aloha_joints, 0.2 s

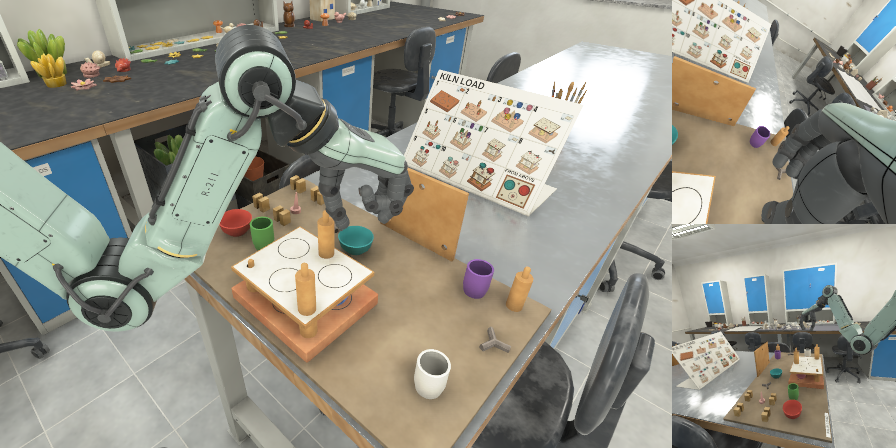R joints 35 25 124 12 -110 -6, 558 -255 300, 7 2 -100, 94 -33 6, 40, tips 19 26 149, 31 86 151, 9 86 150, -13 48 80. Torso joints 753. Base. Camera 215 -606 645, 51 61 -60, 77 -64 0
[0.608, 0.433, 2.166, 0.218, -1.912, -0.107, 0.35, 0.019, 0.026, 0.149, 0.031, 0.086, 0.151, 0.009, 0.086, 0.150, -0.013, 0.048, 0.080, 0.753, 0.000, 0.000, 0.000]

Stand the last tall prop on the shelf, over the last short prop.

[0.611, 0.518, 2.016, 0.227, -1.824, -0.127, 0.35, 0.019, 0.026, 0.149, 0.031, 0.086, 0.151, 0.009, 0.086, 0.150, -0.013, 0.048, 0.079, 0.753, 0.000, 0.000, 0.000]
